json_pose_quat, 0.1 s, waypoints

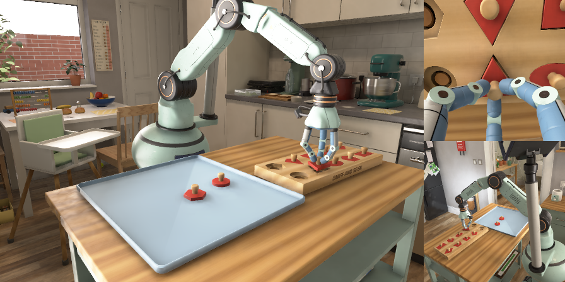R 561 112 951, 0 0 -100, 58 82 0, 13, tips 0 -14 146, 13 7 146, -12 7 146. Base. Camera 1022 -637 1224, -76 59 -26, 61 79 0
{"arm": {"position": [0.561, 0.112, 0.951], "rotation": [0.001, -0.303, -0.953, -0.001], "gripper": 0.013, "thumb": [0.000, -0.014, 0.146], "index": [0.013, 0.007, 0.146], "middle": [-0.012, 0.007, 0.146]}, "base": [0.000, 0.000, 0.000]}

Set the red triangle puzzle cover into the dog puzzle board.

{"arm": {"position": [0.561, 0.112, 0.952], "gripper": 0.000, "thumb": [0.000, -0.004, 0.142], "index": [0.000, -0.001, 0.138], "middle": [0.001, 0.000, 0.138]}}
